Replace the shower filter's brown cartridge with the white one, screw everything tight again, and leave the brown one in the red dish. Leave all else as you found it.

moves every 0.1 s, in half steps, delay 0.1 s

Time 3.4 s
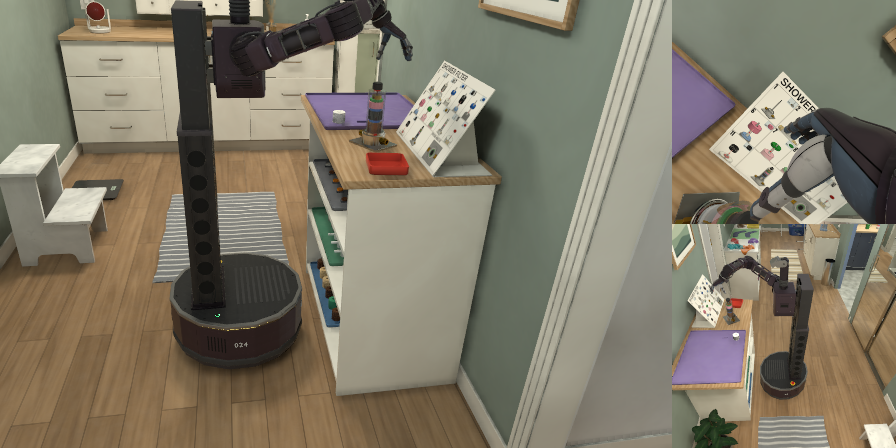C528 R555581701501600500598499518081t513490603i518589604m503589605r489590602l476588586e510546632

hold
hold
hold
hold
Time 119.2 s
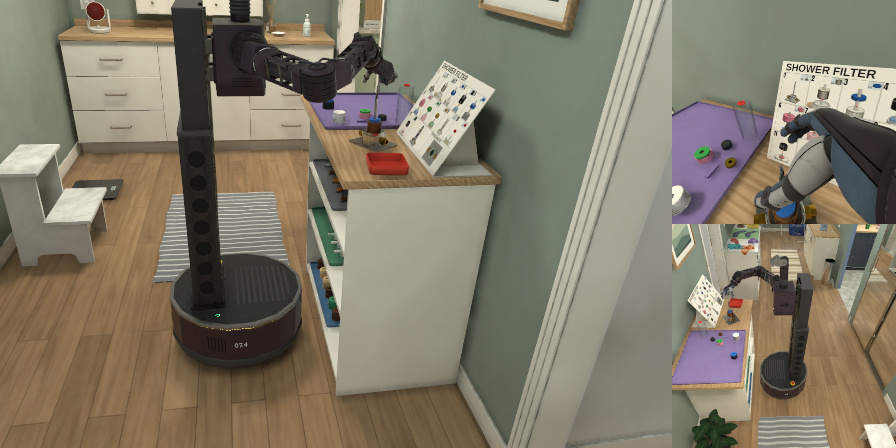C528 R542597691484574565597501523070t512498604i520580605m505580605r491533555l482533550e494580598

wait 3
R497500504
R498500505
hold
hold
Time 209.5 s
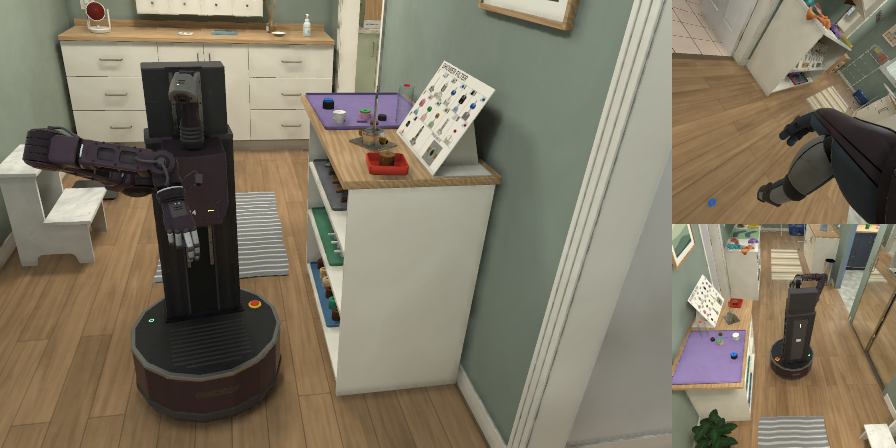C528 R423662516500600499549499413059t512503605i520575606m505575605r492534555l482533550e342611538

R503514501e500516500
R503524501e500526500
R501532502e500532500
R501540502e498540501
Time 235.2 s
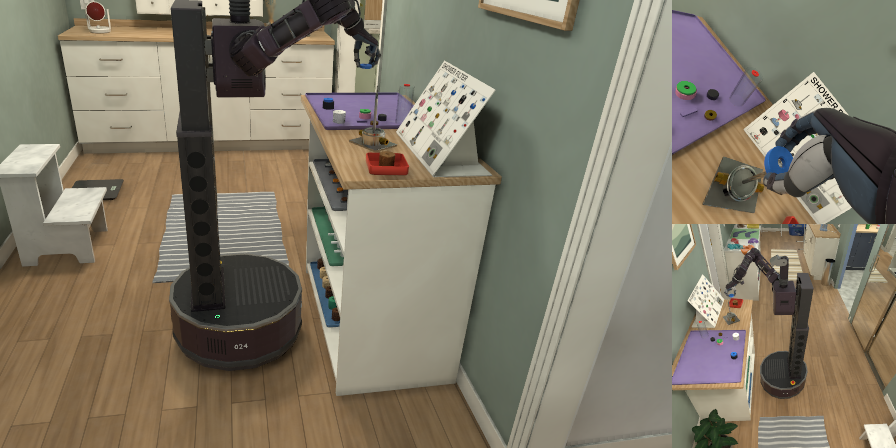C528 R531586697501600500593499538033t513517604i519560605m506564605r491536547l482535543e499534621

hold
Rt500514497
R497500504t500511497i500494498m501493498
R493510516t500508498i500496499m501495499
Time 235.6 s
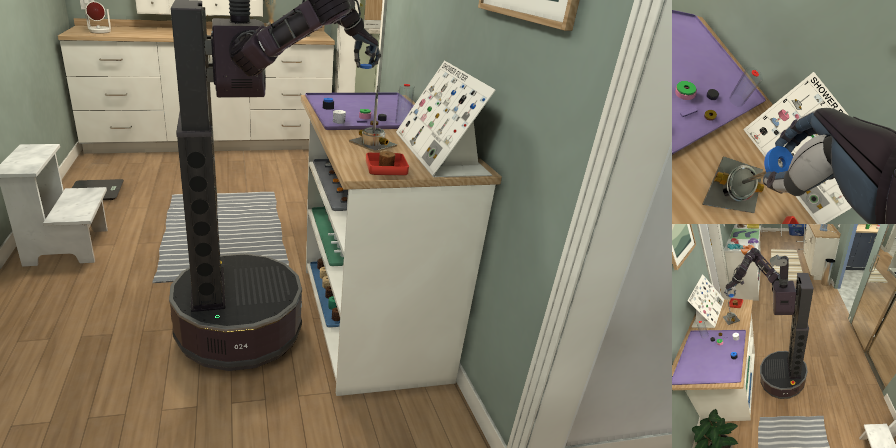C528 R531586697501600500593499538032t513517605i520560606m505564605r491536547l482535543e499534621

R489526534t500507499i500497499m501496499
R480546559500496500500t500511498i499496499m500495498r500500501
R473562579499492498500t501516497i499493499m500493498
R467572592501486497500t501517496m500492498
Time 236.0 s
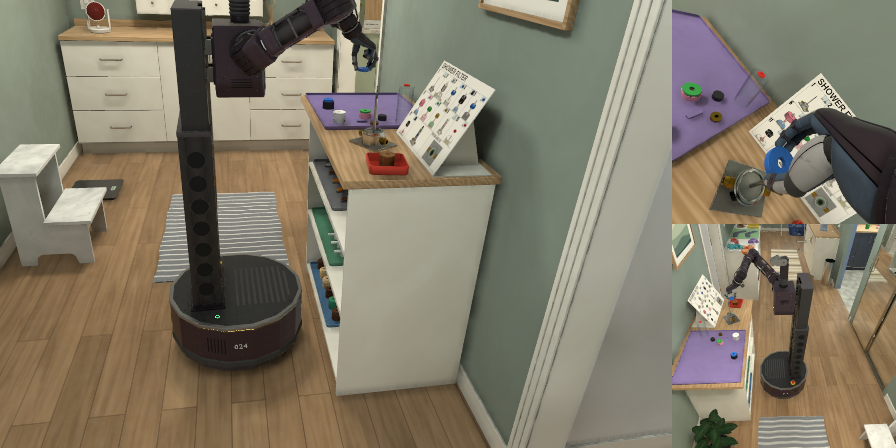C528 R529593705501600499592499539033t512516604i520560605m506564605r491536547l482535543e505535631

R462578597501484497500t501518496i499492499m500491498r500501500e539522602
R463580594501482497500t501519495i499491498e534530602
R464580591501482497500m499490497e531540600
R466580590501482497500t502518496i499492498r500500499e525550598
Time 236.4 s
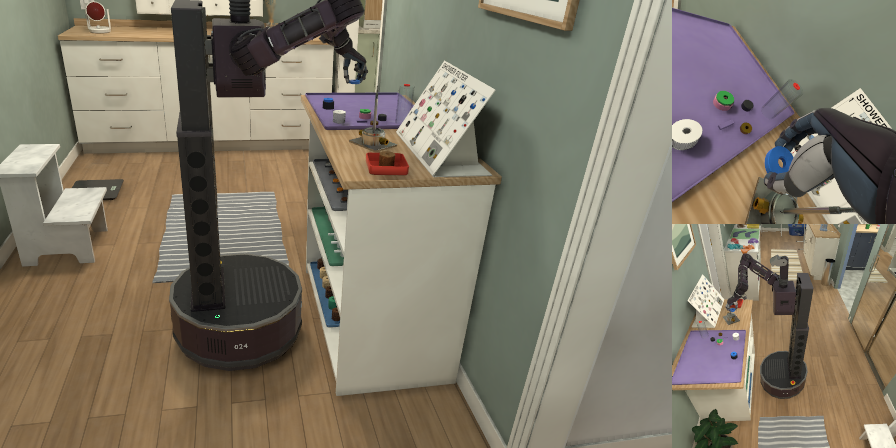C528 R522608724503600499587498549032t512517604i520560606m506564605r491536547l482535543e512541652

R467580592503482496500t502516497m499491498e517556600
R467580589503484496500t502515497i499494499e511560597
R470576586501488497500t501513497m500493498e504562594
R475564567t501512498i499496499e500554573
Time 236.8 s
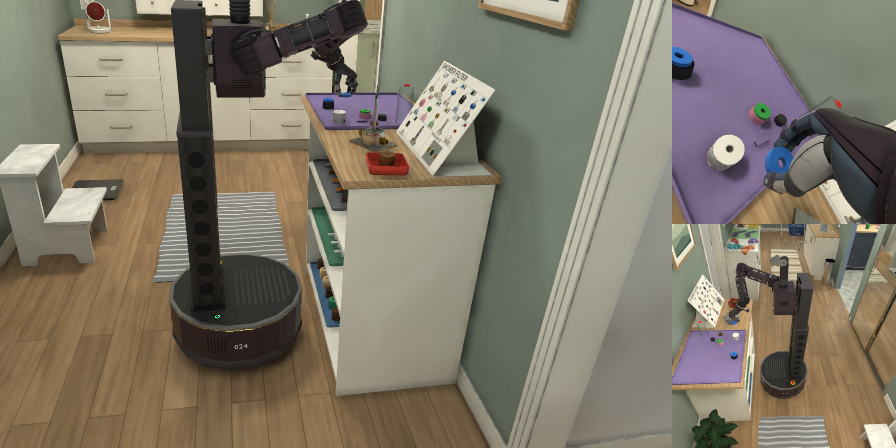C528 R516624742505600500581496559032t513517605i520559605m505563605r491536547l482535543e514552672

R482548546502496499500t500510498m501494498e500550548
R490526524i499496499m501495499e501536522
Rt500511498m500494499e503520505
Rt501515497i499494499m500493498
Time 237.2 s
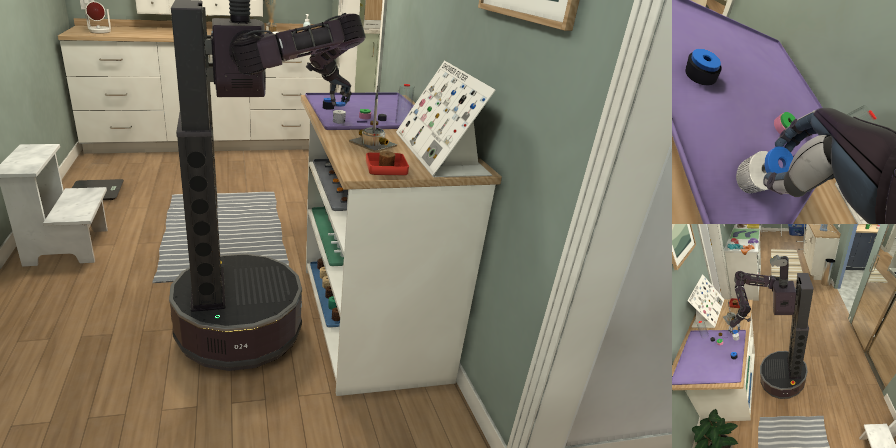C528 R513633751505600501579496561032t512517605i520560605m506564605r491536547l482535543e514559678

Rt501516497i499493499m500492498
hold
Rt501514497
Rt501512497i499495498m500493498
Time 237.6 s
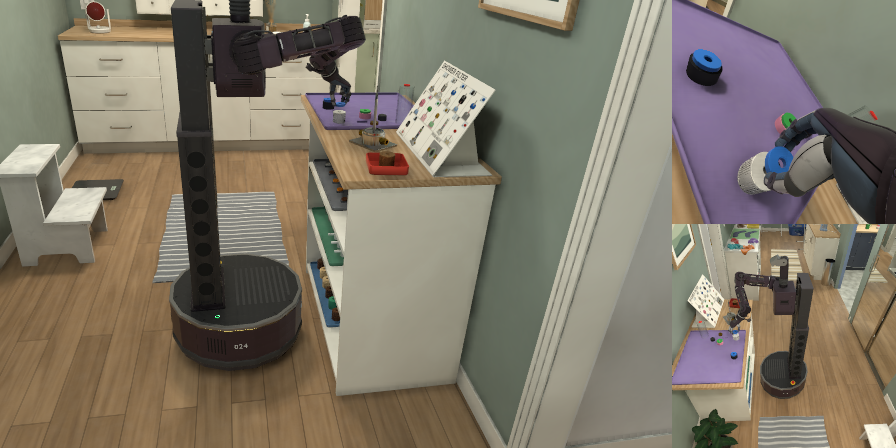C528 R513633751505600501579495561032t512517605i520560606m506564605r491536547l482535543e514560678

Rt501510498i499496499m500494499
Rt501507499i499497499m500495499
Rt501510499
Rt501514497i499494499m500493498
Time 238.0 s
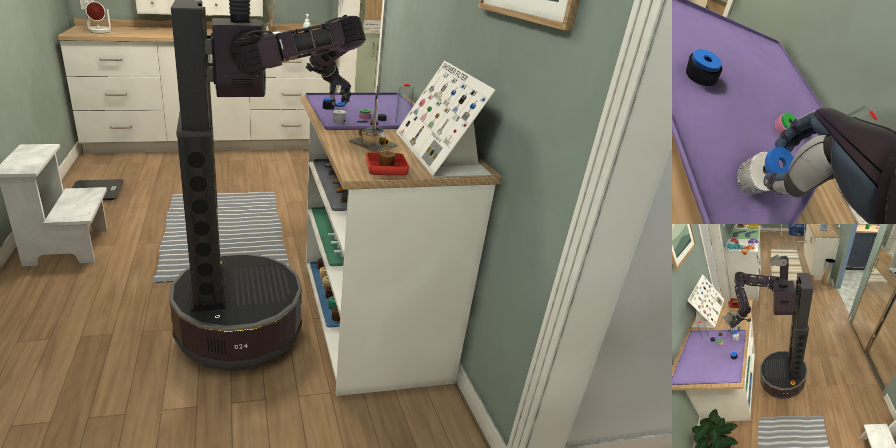C528 R513633751505600501579495561033t513516605i520560605m506564605r491536547l482535543e514560678

R498500501t501515497
Rt501514497
R498506501t500512498
R498520501t500511498i500495499e507532496
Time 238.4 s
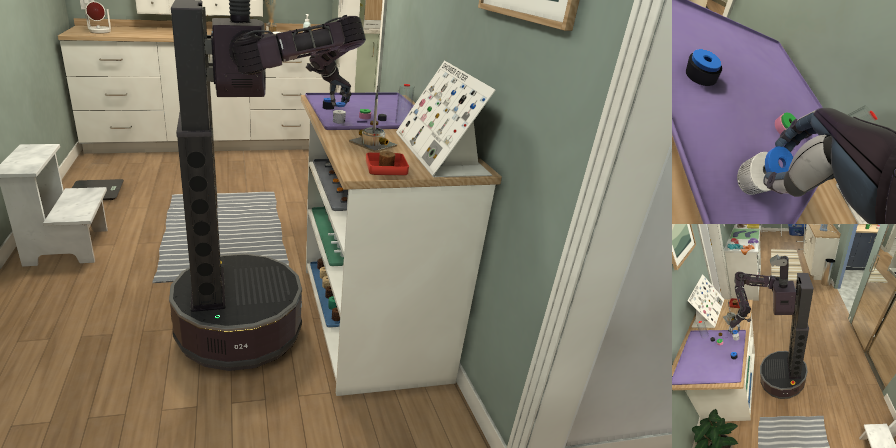C528 R513633751505600501579495561032t513517605i520560605m506564605r491536547l482535543e514560678

R498530501m500494498e508548498
R498528501t500511498i500496499e507538496
R500518500t500506499i499498500m500496499
R497508499499498498500t500501500i499500500m500499500
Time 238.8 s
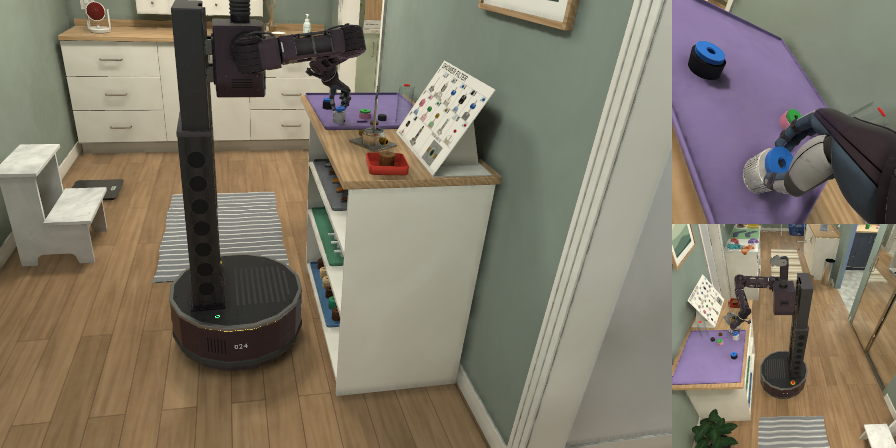C528 R513638751505600501579495561032t512517605i520560605m506564605r491536547l482535543e516567677

R497502499499496498500t500498500i500502500m500502500
Rt500496500i500504500m500504500
Rt500492500i500510500m500508500r500499501l500500501
Rt500480499i500519500m500518500l500500502
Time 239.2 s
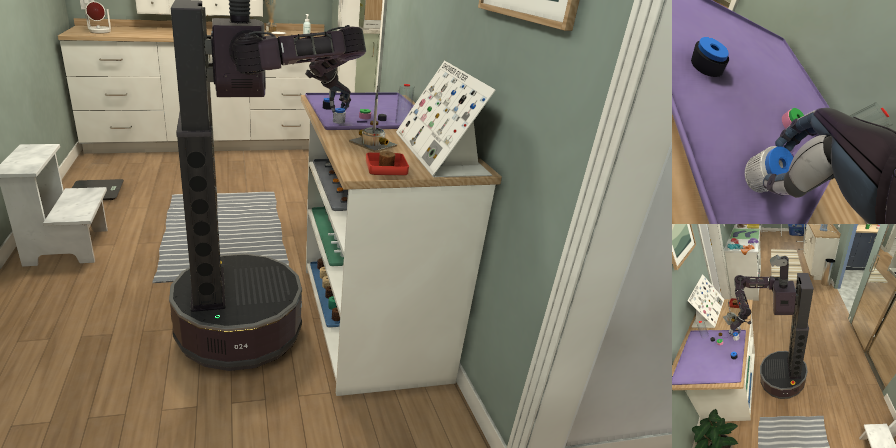C528 R513639751506600501578495563038t512514605i520563605m506567605r491536547l482535543e516567677

Rt501483499i500516500m500512500r500498505l500499503
Rt501490500r500499503l501498505
R498500501501500502500t500498500i500502500r500499506l501499503
R501504497511502512500t500501500l500500502
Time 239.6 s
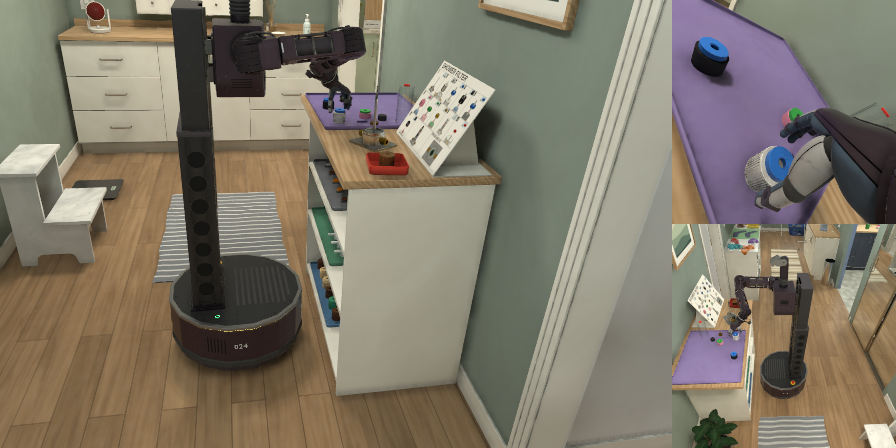C528 R513639751506600501578495563070t513497604i520580606m506580605r491534551l482533547e516567677

R503508494526502522500t500502500r500500504l500500503
R506510490539504533500t500505501i500499500m500497500l500499502
R507510487548504540500t500501500m499500500l500500501
R505512488551506542500l501500500e507574402
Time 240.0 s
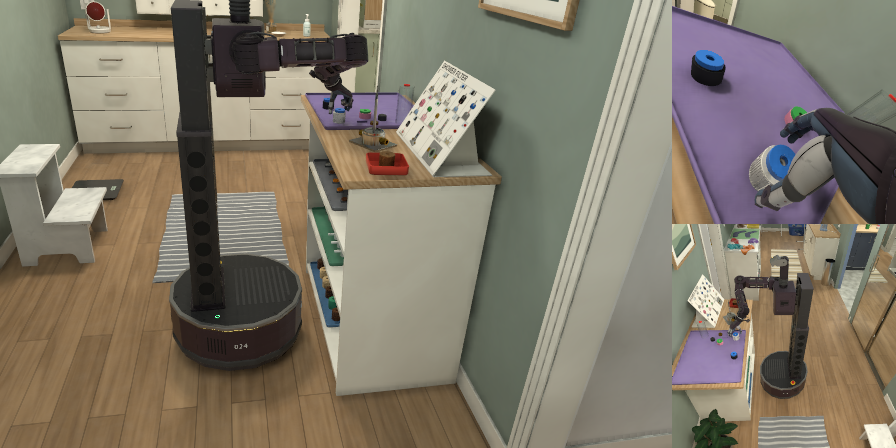C528 R513640750489597520580497560066t513501605i520579606m506579605r491534555l482533550e519577662

R504514491551506542500m500501500
R503516494544504537500
R505516493534504529500
R503512496520502516500
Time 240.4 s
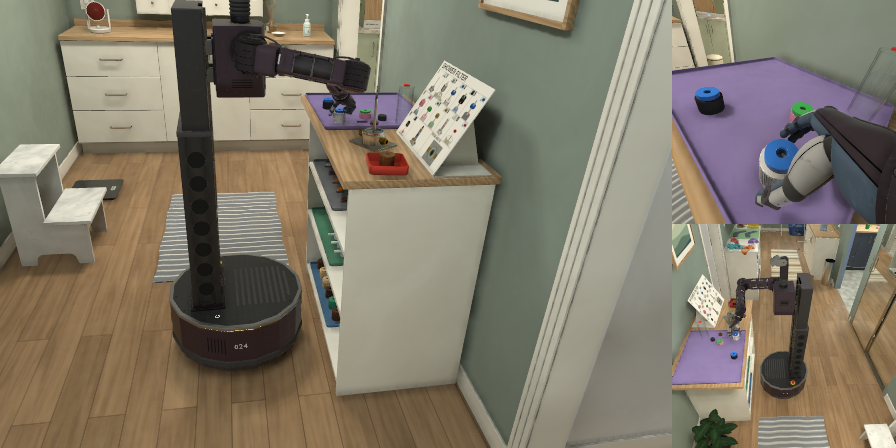C528 R513643749465580549582500557067t513500604i520579606m505580605r491534555l482533550e518591648

Rt500504500i500498499m500496500
Rt500513500i500490499m500488500
Ri500489500m500488500
Rt500512500i500487500m500488500
